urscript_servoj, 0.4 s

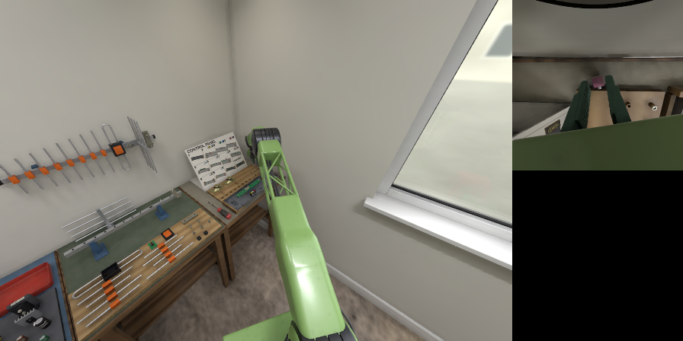R joints 7 67 52 -12 50 43, 1177 -167 10, 19 -18 -97, -68 -73 0, 26. Torso joints 615. Base. Camera 25 170 760, 79 -23 -56, -28 -96 0
servoj([0.1154, 1.1721, 0.9049, -0.2024, 0.8642, 0.7510])
rq_move(190)
set_torso([0.615])
set_base([0.000, 0.000, 0.0000])

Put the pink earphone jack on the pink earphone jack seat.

servoj([0.1177, 1.1849, 0.8943, -0.2024, 0.8612, 0.7492])
set_base([0.000, 0.000, 0.0001])
